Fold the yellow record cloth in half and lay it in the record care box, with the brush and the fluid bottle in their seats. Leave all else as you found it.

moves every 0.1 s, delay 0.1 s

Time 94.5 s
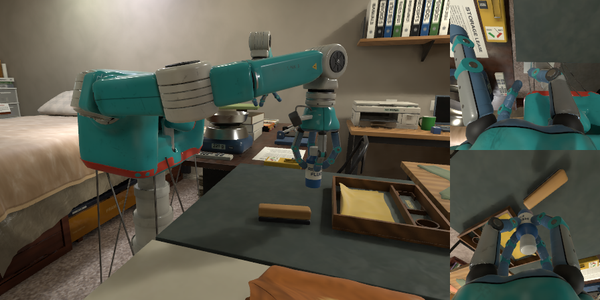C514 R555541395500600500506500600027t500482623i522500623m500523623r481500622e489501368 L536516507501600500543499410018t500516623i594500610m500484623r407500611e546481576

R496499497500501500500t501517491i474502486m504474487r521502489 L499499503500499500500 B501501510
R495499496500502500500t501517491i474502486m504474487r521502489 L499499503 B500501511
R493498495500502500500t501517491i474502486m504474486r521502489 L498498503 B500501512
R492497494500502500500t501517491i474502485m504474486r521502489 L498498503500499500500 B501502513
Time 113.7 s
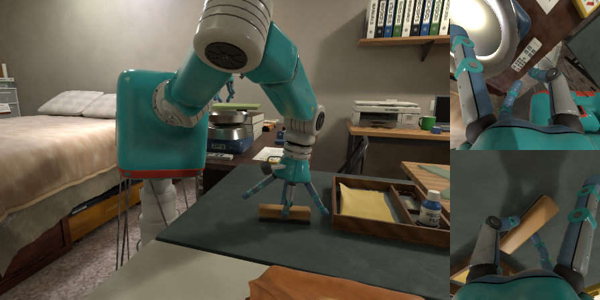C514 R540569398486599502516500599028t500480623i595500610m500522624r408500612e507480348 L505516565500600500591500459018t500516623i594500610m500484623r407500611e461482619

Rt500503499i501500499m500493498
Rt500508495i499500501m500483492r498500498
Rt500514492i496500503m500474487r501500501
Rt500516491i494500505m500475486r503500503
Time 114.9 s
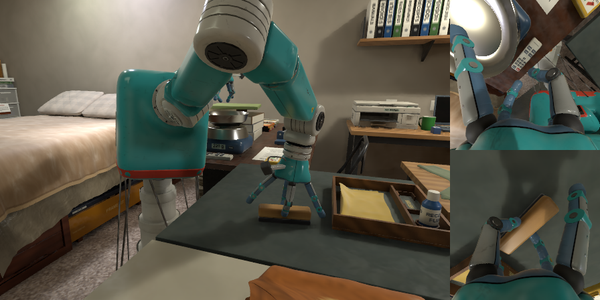C514 R540569398486599502516500599024t500482623i583500619m500520623r415500617e507480348 L505516565500600500591500459018t500516623i594500610m500484623r407500611e461482619

hold
R499497500i500500499m500477488
R499495500
R500494500i499500500
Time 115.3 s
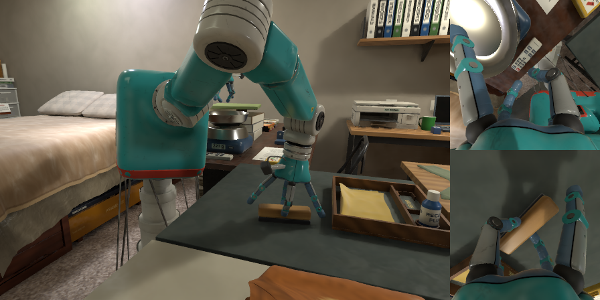C514 R540569398486599502516500599024t500482623i580500620m500520623r415500618e507480348 L505516565500600500591500459018t500516623i594500610m500484623r407500611e461482619

R500492500i496500502
R499491500
R499489500
R500487500
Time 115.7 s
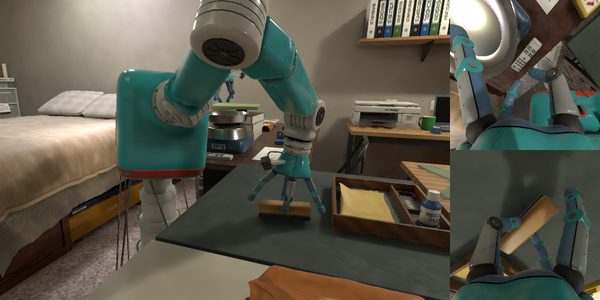C514 R540566398486599502516500599024t500482623i577500621m500520623r415500618e506479348 L505516565500600500591500459018t500516623i594500610m500484623r407500611e461482619

R501486500500501500500
R501486500
R502485501500502500500
R504484501501504500500
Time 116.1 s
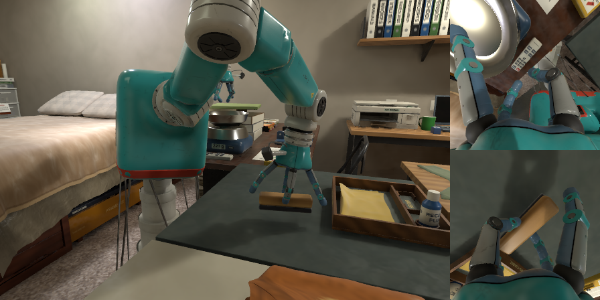C514 R540561398486599502517500599024t500482623i576500622m500520623r415500618e504477348 L505516565500600500591500459018t500516623i594500610m500484623r407500611e461482619

R507483502500506500500
R511483503500507500500
R515484505500507500500
R518485506500509500500
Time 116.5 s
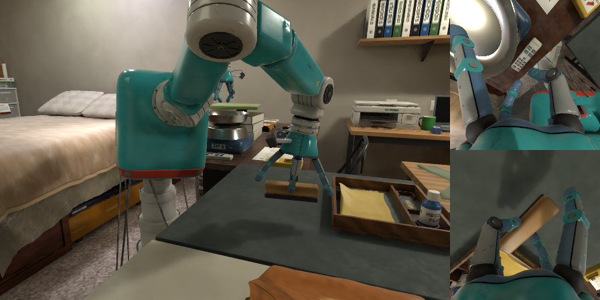C514 R544554399486599504526500597024t500482623i576500622m500520623r415500618e503476348 L505516565500600500591500459018t500516623i594500610m500484623r407500611e461482619

R519489507500511500500
R519493507500511500500
R521495508500512500500
R521497509500514500500
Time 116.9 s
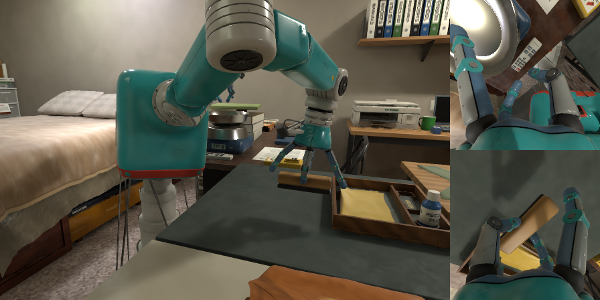C514 R553551402487599506541500591024t500482623i576500622m500520623r415500618e509480349 L505516565500600500591500459018t500516623i594500610m500484623r407500611e461482619

R521497509500514499500
R523496510500515499500
R524496511500516500500
R525496512500516500500
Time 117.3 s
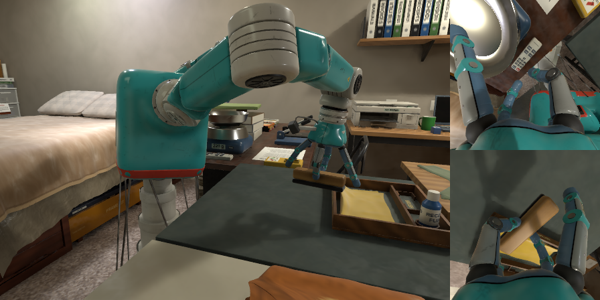C514 R562550407488599508560500580024t500482623i576500622m500520623r415500618e517487350 L505516565500600500591500459018t500516623i594500610m500484623r407500611e461482619

R527496512500516499500e522512509
R527497512500517499500e521511511
R527498511500517500500e521511512
R527499510500517500500
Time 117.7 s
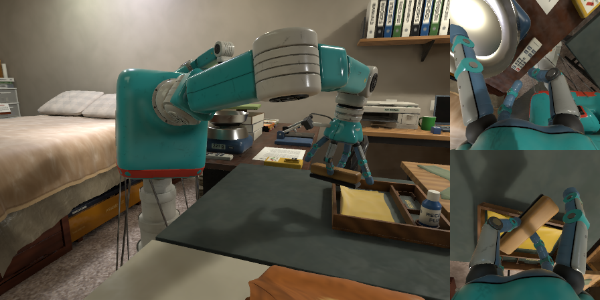C514 R574549412491599511578500563024t500482623i576500622m500520623r415500618e527492354 L505516565500600500591500459018t500516623i594500610m500484623r407500611e461482619

R527498510500518499500
R526500509500518500500
R527499507500517500500
R527499505500517499500
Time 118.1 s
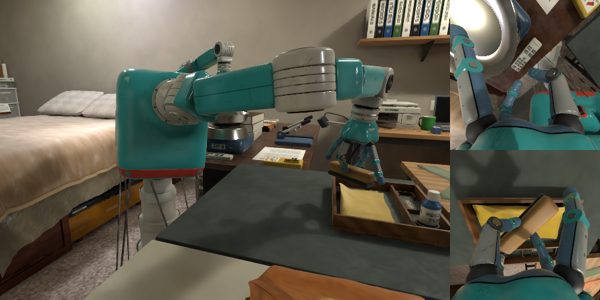C514 R586550416493599513592501540024t500482623i576500622m500520623r415500618e535497359 L505516565500600500591500459018t500516623i594500610m500484623r407500611e461482619

R526499504500517499500
R527499504500517500500
R527498504500516500500
R527498504500516499500
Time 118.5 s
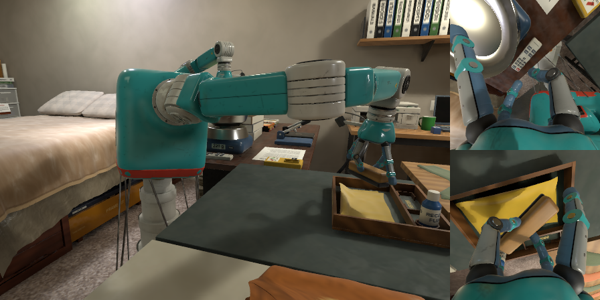C514 R598550418497599514599501516024t500482623i576500622m500520623r415500618e542501366 L505516565500600500591500459018t500516623i594500610m500484623r407500611e461482619

R526499504500515499500t500517490i499500500
R524500502500514500500
R523500501500513500500
R523500500500513499500
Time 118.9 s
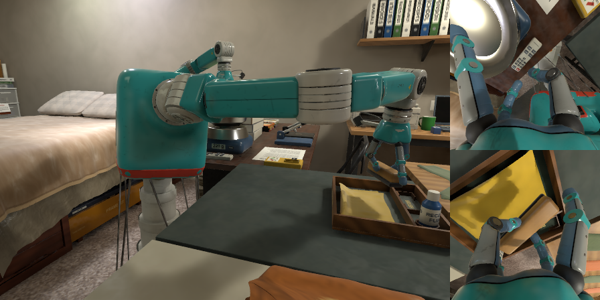C514 R610551420500599514600501494024t500483622i575500622m500520623r415500618e548503373 L505516565500600500591500459018t500516623i594500610m500484623r407500611e461482619

R521500499500512499500
R519500497500511499500
R517501496500510500500
R517502496500509500500t500515492
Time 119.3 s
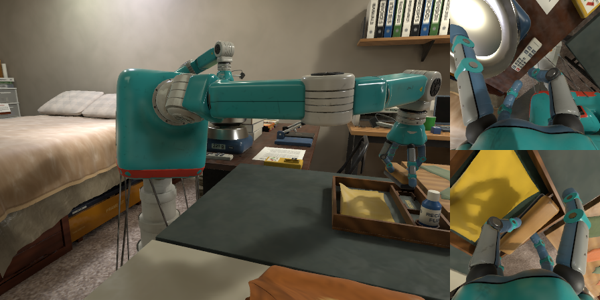C514 R619552419503599514597500477024t500483622i575500622m500520623r415500618e552505379 L505516565500600500591500459018t500516623i594500610m500484623r407500611e461482619

R516503495499507499500
R514505496499506499500
R510506497500504500500
R506505498500503500500
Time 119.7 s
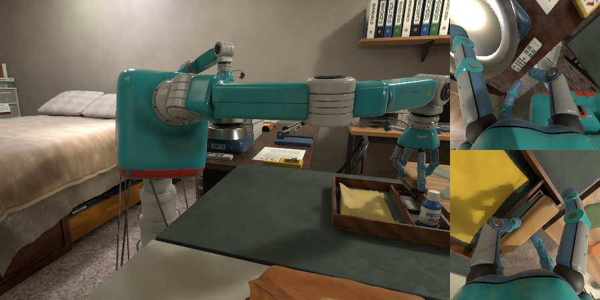C514 R626554417504599513594500467024t500483622i575500622m500520623r415500618e555506385 L505516565500600500591500459018t500516623i594500610m500484623r407500611e461482619

R503505499
R501505499
R500506499
R499505500
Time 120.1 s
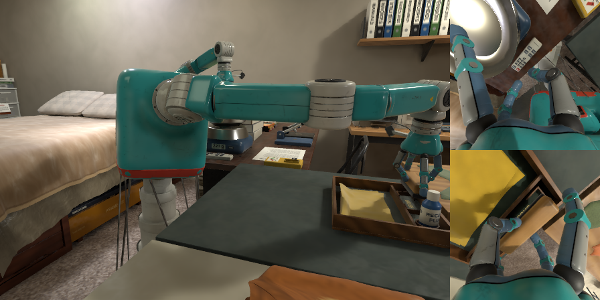C514 R627558417505599513594500465024t500483622i575500622m500520623r415500618e556507387 L505516565500600500591500459018t500516623i594500610m500484623r407500611e461482619

R499503500
R499501500
hold
hold
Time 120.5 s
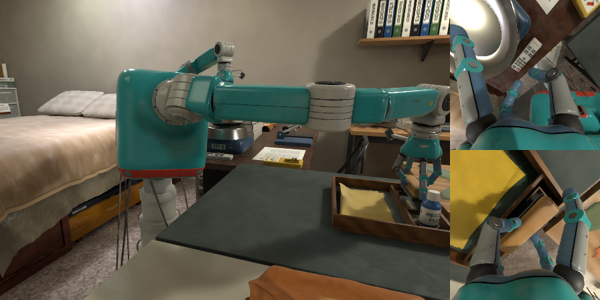C514 R627560417504599513594500465024t500483622i575500622m500520623r415500618e556509387 L505516565500600500591500459018t500516623i594500610m500484623r407500611e461482619

hold
hold
hold
R499497500
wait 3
R499499500
R499501500
R499503500
R499504501
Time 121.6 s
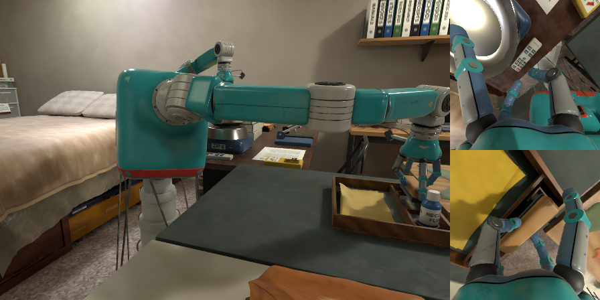C514 R627560417505599513594500465024t500483622i575500622m500520623r415500618e556509387 L505516565500600500591500459018t500516623i594500610m500484623r407500611e461482619

R499504500
R499503500e500499499
R499503499e500499499
R499502500e499501499
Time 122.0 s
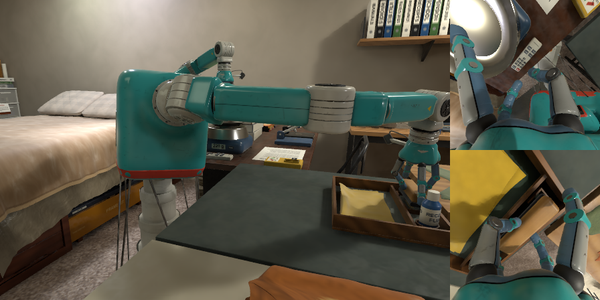C514 R627563417505599513594500465024t500483622i575500622m500520623r415500618e556510387 L505516565500600500591500459018t500516623i594500610m500484623r407500611e461483619

R499502500e500502500
R499503500e500502501
R500504500
R499503500
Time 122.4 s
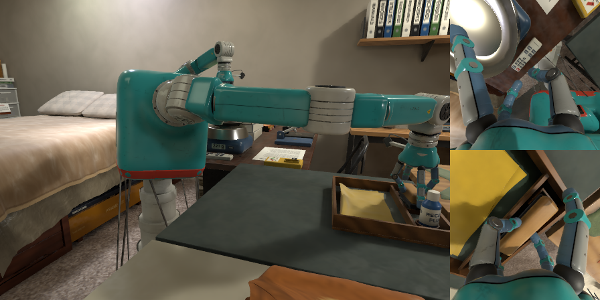C514 R627565417504599513594500465024t500483622i575500622m500520623r415500618e556510387 L505516565500600500591500459018t500516623i594500610m500484623r407500611e461483619

R499504499
R500498499
hold
hold
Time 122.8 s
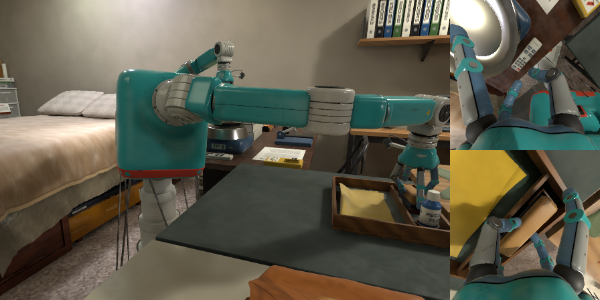C514 R627566418505599513594500465024t500483622i575500622m500520623r415500618e556511387 L505516565500600500591500459018t500516623i594500610m500484623r407500611e461482619

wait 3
R499498500
hold
R499498501
R499498502
R499498502
hold
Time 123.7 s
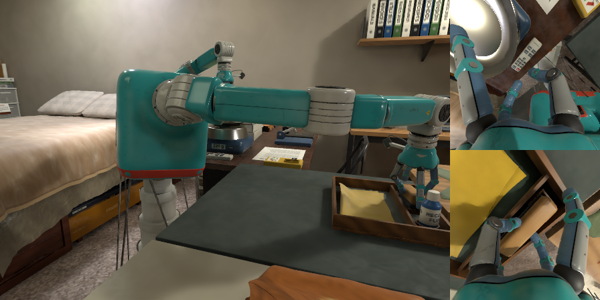C514 R627566418505599513594500465024t500483622i575500622m500520623r415500618e556511388 L505516565500600500591500459018t500516623i594500610m500484623r407500611e461482619

R499497500
hold
hold
R499498500
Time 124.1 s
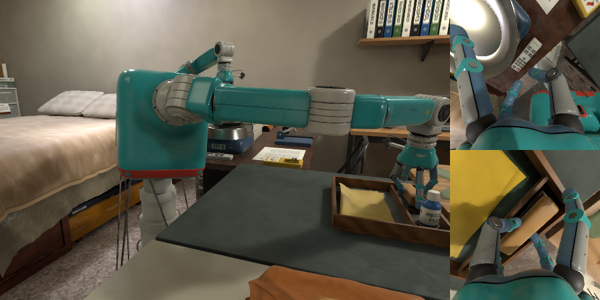C514 R627566418505599513594500465024t500483622i575500622m500520623r415500618e556511388 L505516565500600500591500459018t500516623i594500610m500484623r407500611e461482619

R499500500
R500501499
R500500500
R499500500
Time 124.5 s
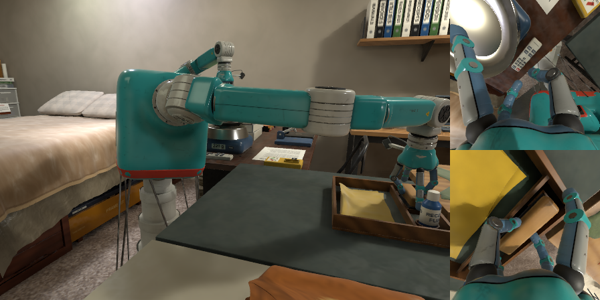C514 R627566418505599513594500465024t500483622i575500622m500520623r415500618e556511388 L505516565500600500591500459018t500516623i594500610m500484623r407500611e461482619

R499501500
R500501500
R500502500
R499498500
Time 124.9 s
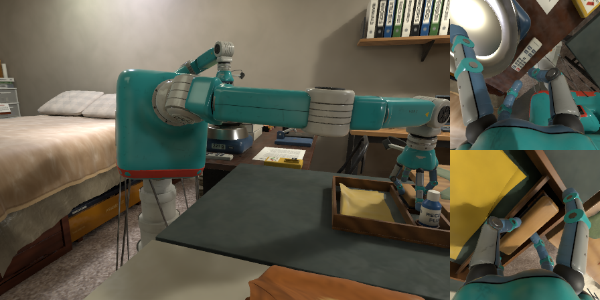C514 R627567418505599513594500465024t500482622i575500622m500520623r415500618e556511388 L505516565500600500591500459018t500516623i594500610m500484623r407500611e461482619

R499498500
hold
hold
hold
hold
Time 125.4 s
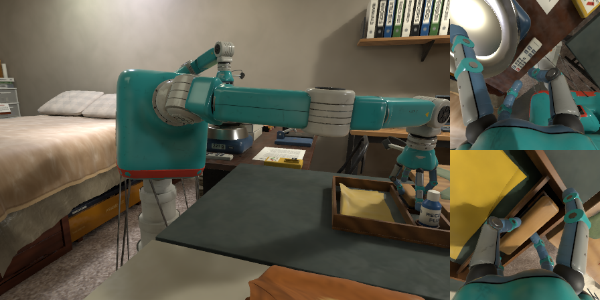C514 R627567418505599513594500465024t500482622i575500622m500520623r415500618e556511387 L505516565500600500591500459018t500516623i594500610m500484623r407500611e461482619

Rt500508496m500487494
Rt500499500m500499500
Rt500499500m500501500
Rt500498500m500503500
hold
